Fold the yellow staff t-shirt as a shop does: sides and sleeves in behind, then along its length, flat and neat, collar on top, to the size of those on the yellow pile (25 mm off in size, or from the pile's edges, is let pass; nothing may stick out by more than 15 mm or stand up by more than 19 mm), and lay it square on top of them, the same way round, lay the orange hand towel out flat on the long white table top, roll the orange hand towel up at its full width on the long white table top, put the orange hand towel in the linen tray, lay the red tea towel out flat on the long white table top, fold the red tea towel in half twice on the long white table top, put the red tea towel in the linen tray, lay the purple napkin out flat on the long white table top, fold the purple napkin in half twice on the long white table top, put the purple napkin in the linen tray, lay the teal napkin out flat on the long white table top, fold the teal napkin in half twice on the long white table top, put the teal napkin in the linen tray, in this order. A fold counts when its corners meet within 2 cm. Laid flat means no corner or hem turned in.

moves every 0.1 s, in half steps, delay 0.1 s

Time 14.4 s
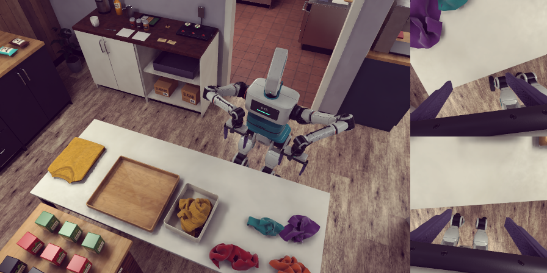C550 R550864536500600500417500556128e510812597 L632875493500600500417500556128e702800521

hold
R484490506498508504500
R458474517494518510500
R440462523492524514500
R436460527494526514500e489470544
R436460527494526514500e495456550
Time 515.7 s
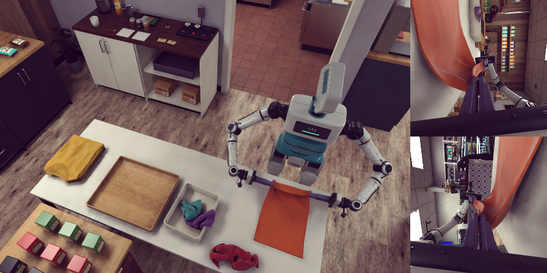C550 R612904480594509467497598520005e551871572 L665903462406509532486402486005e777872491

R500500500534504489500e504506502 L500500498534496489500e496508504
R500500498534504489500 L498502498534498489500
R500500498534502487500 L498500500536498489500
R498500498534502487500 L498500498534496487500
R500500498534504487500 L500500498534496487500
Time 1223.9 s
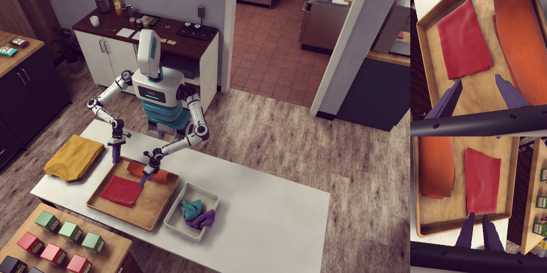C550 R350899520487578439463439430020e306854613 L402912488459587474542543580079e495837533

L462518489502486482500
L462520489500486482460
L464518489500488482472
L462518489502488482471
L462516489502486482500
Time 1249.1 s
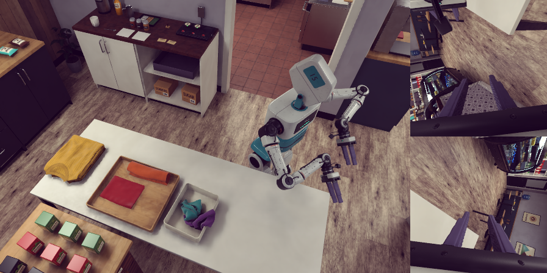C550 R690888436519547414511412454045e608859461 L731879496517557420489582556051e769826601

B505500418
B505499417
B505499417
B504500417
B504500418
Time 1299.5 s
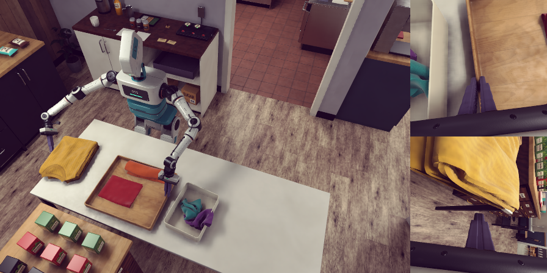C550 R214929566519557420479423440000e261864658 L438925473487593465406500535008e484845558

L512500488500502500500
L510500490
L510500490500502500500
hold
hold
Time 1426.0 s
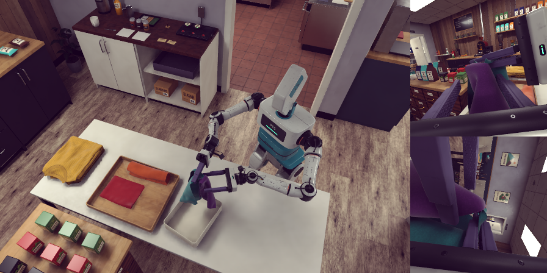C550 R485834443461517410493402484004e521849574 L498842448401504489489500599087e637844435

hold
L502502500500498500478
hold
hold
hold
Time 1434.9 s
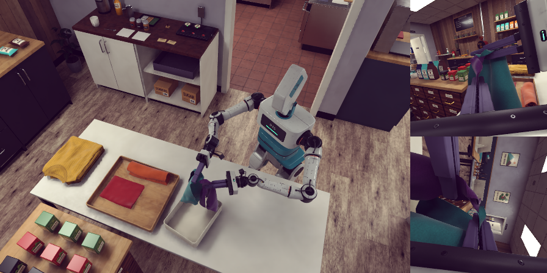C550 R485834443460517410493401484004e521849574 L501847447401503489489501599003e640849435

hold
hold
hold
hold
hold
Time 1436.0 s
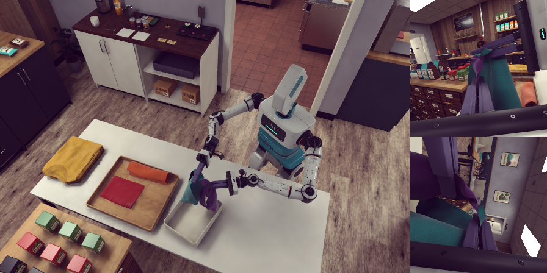C550 R485834443460517410494402484004e521849574 L502849448401503489489501599003e641850435

L506510496
L506508496
hold
hold
hold
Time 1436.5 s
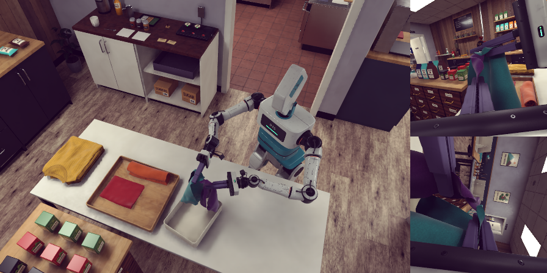C550 R486834443460517410494402484005e521849574 L503849448401503489489501599003e642851435

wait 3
L504506494
L506508494
L508510494
L508512494
L506514494
L506514494
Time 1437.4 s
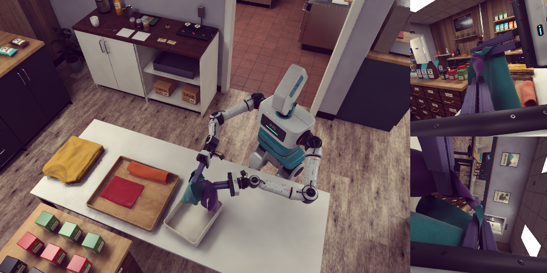C550 R486835443460517410494402484005e521849573 L504851447401503490490501599003e643852435

hold
hold
hold
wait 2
L504510490
L504512484
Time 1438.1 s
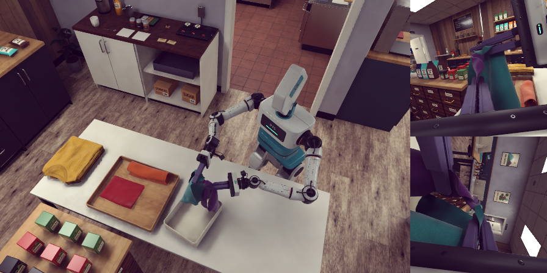C550 R486835442460517410494402484005e521849573 L504851447401502490490501599003e643853435

L504512482
L504512480
L504514480
L506514480
L506512482
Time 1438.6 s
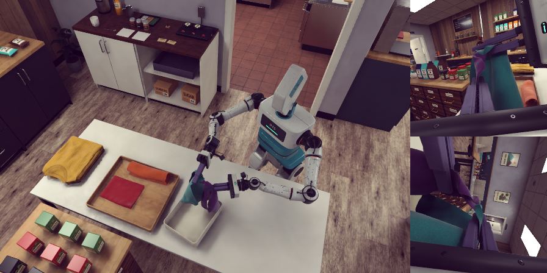C550 R486835442460517410494402484006e521849573 L504852445401502490490501600003e644853435

hold
hold
L504510490
hold
hold
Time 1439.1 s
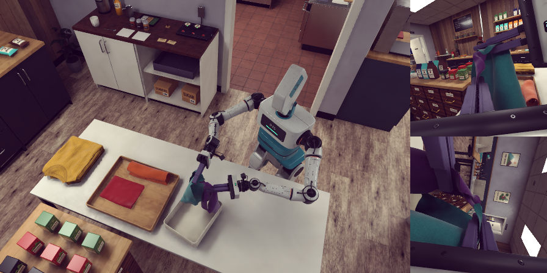C550 R486835442460517410494402484006e521849573 L504852444401502490490501600003e644853435

hold
hold
hold
hold
hold
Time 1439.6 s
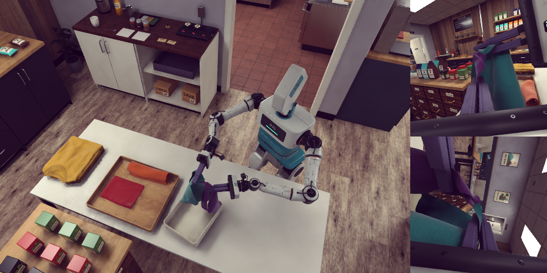C550 R486835442460517410494402484006e521849573 L504852444401502490490501600003e644853435

hold
hold
hold
hold
hold
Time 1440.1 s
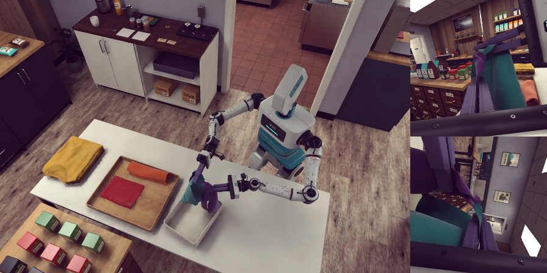C550 R486835442460517410494402484006e521849573 L504852444401502490490501600003e644853435

hold
hold
hold
hold
hold
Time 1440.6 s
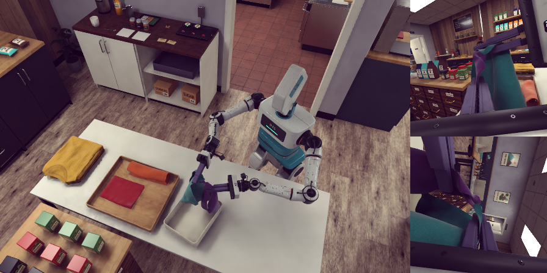C550 R486835442460517410494402484006e521849573 L504852444401502490490501600003e644853435

hold
hold
hold
L510512498
L514512504
L514512508e510500498
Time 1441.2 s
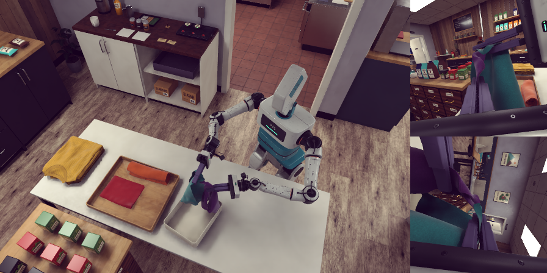C550 R486835442460517410494402484006e521849573 L505852446401502490490501599003e644853435

L514514510
L514514510
R494492504 L514514510
R494492504498500500500 L510512506
hold
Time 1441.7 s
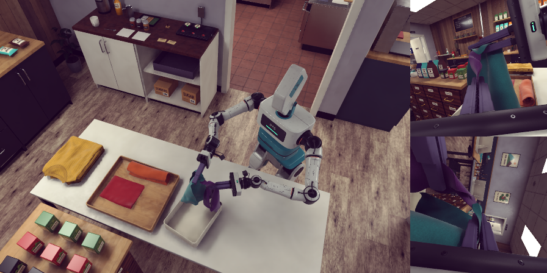C550 R486835442461517410494401484006e521849574 L507853449401502489489501599003e645854435

L506510498
hold
hold
hold
hold
hold
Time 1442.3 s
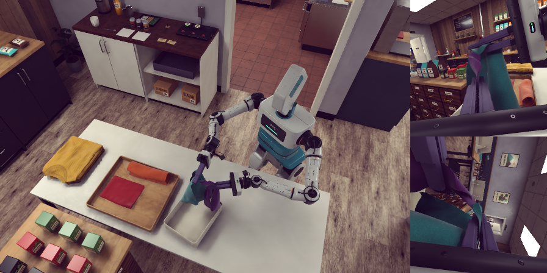C550 R486835443461517410494401484006e521849574 L507853449401502489489501599003e646854434

hold
L504512492
L504514488
L506514488
L506514486
L506516484
L506516486
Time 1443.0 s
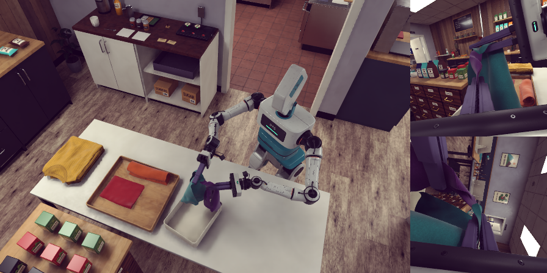C550 R486835442461517410494401484006e521849574 L507853447401502490490501599003e646854435

L506514488
hold
hold
hold
hold
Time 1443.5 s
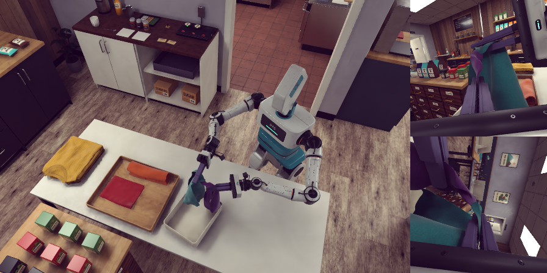C550 R486835442461517410494401484006e521849574 L507854446401502490490501599003e646854434

hold
hold
hold
hold
hold
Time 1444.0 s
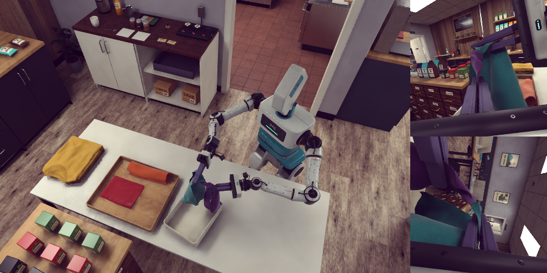C550 R486835442461517410494401484006e521849574 L507854446401502490490501599003e646854434

hold
hold
hold
hold
hold
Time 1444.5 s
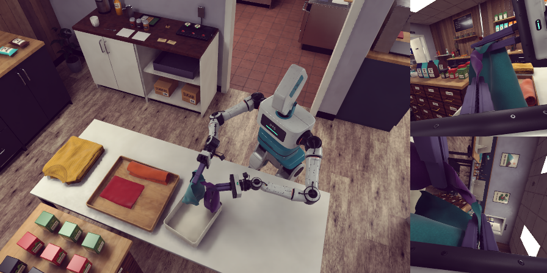C550 R486835442461517410494401484006e521849574 L507854446401502490490501599003e646854434

hold
hold
hold
hold
hold
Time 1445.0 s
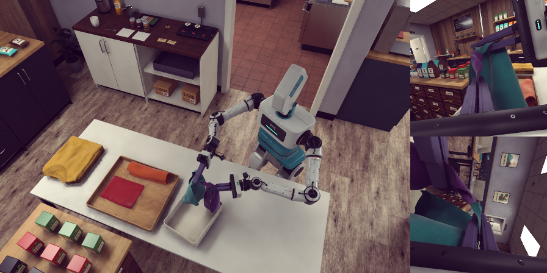C550 R486835442461517410494401484006e521849574 L507854446401502490490501599003e646854434

hold
hold
hold
hold
hold
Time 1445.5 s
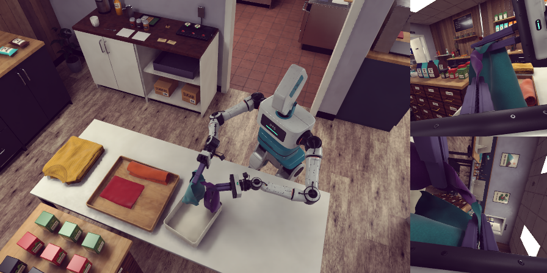C550 R486835442461517410494401484006e521849574 L507854446401502490490501599003e646854434

hold
hold
hold
hold
L492500494
L480486494
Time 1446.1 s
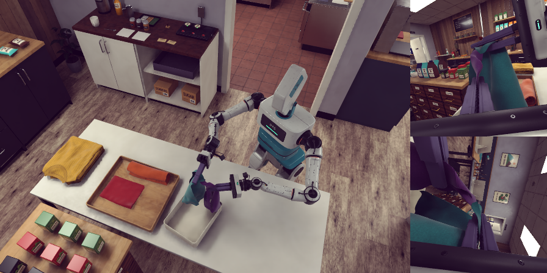C550 R486835442461517410494401484006e521849574 L507854446401502490490501599003e645854435

L474478494
R496496502500500498500 L474474496498498498500
R500498500498500492500 L486476498486500498500
R502500500494502484500 L498480496474500496500
R502504500492504480500 L502480496468502497500
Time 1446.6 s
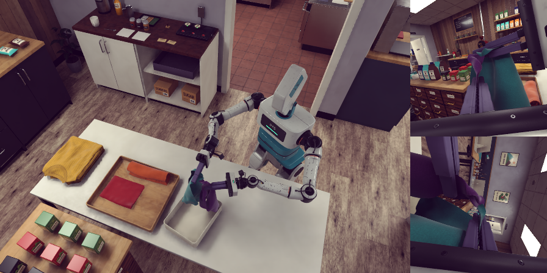C550 R485834443461517410490402486004e521849574 L501848445401503489489508599003e641847434

R502504500492504480500 L502480496466502497500
R500504500492502482500 L504482496466500497500
R502504498492502482500 L504482496466500495500
R502504500492504482500 L504482496466502495500e504458496
R500504500492504482500e504508498 L502482496466502497500e504462498
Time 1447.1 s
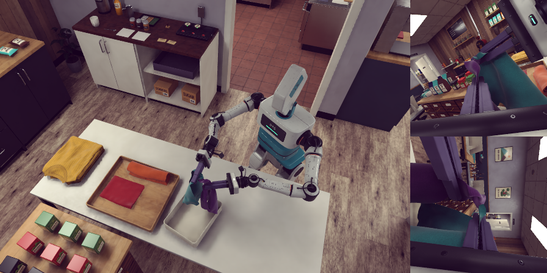C550 R486835443461517409472404494004e522853572 L502843444401503489491540591003e642838433

R500504500492504480500 L502482496466502497500
R500502500492504480500 L502482496466500497500
R500506500494504482500 L504484496466500497500
R500504500494504482500 L502482496466502495500
R500502500490504478500 L500480498468502495500
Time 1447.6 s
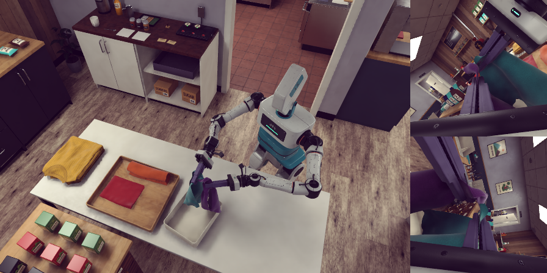C550 R486836443461517410455411503004e524855571 L503838443401503489494567574003e642829433

R500502500490504476500 L496480500468500497500
R498504500490506474500 L494480502468500497500
R500504500490506474500 L494480502468502497500
R500504500488506474500 L496480500468502497500
R500504500488506474500 L494480500468500497500
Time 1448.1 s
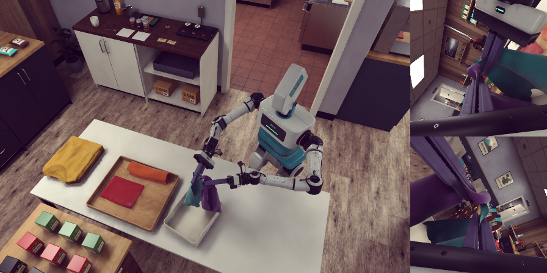C550 R486837443460517410436424514004e526859569 L502833442401503489497587550003e641821435

R500504500490504474500 L494480500468500497500
R500504500490504474500 L494480502468502497500
R500504500490506474500 L494480502468502495500
R498504500488506474500 L494480502468500497500
R498504500488506472500 L488482504476500498500
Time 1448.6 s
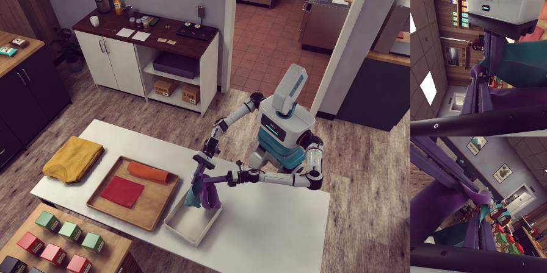C550 R486838443460517410421444525004e529863567 L500827442401503489501598521003e639813438

R500506500487506468500 L484484506486500498500
R498506500487506466500 L482486506490500498500e482476516
R500506500485506468500 L484486506490500500500e484480516
R500506500485506468500 L484486508490502500500e484484514
R500506500485506468500 L482486508492500498500e484484512
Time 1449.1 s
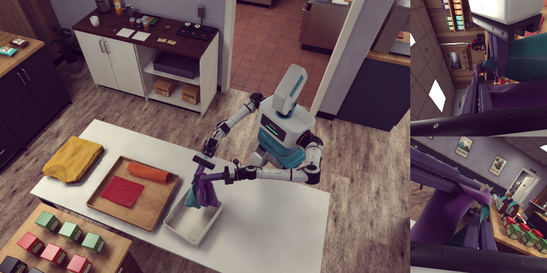C550 R486839443460517410410474535004e533868564 L495824444401503489502600507003e635808442

R500506500487506468500 L482484508490500498500e482486512
R498506500488506470500 L484484506490500500500e484488512
R500508500492504480500 L490490502
R500506500
hold
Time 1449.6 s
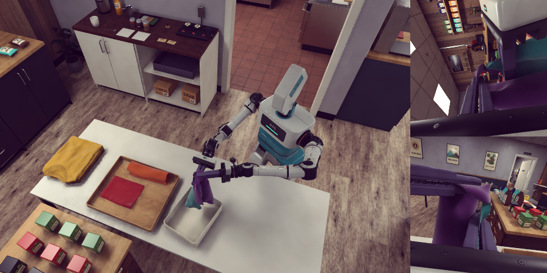C550 R486840443460517410408500540004e536870562 L491821445401503489503600500003e631805444

hold
hold
hold
hold
hold
